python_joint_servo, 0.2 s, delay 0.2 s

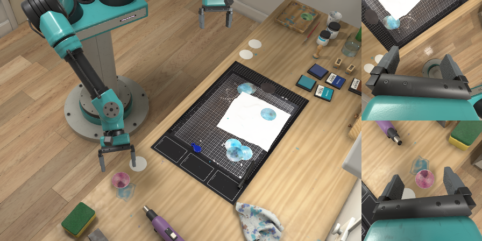R joints 5 60 66 83 -26 92, 861 -312 78, 72 -30 -63, -38 -92 0, 91. L joints -5 22 114 -19 19 172, 623 253 269, 43 -24 -87, -42 -91 4, 94. Camera 1461 -536 1175, -47 37 -80, 56 82 5
right.servo_j([0.080, 1.048, 1.150, 1.449, -0.453, 1.605])
right.gripper.move(0.091)
left.servo_j([-0.083, 0.390, 1.987, -0.327, 0.337, 3.010])
left.gripper.move(0.094)

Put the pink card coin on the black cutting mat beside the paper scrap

right.servo_j([0.100, 1.110, 1.079, 1.455, -0.437, 1.587])
right.gripper.move(0.085)
